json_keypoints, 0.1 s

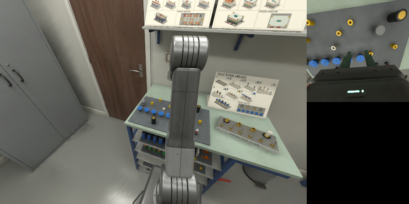R 579 85 1000, 0 -1 -100, -2 -100 1, 41. Base. Camera -88 31 1533, 73 28 -63, 36 -93 0
{"arm": {"points": [579.7, 85.8, 1119.9, 580.1, 115.0, 999.6, 578.7, 54.4, 1000.2]}, "base": [0.0, 0.0, 0.000]}

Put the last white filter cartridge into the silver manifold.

{"arm": {"points": [580.9, 136.9, 1110.4, 581.3, 166.8, 990.3, 579.9, 106.2, 990.5]}}
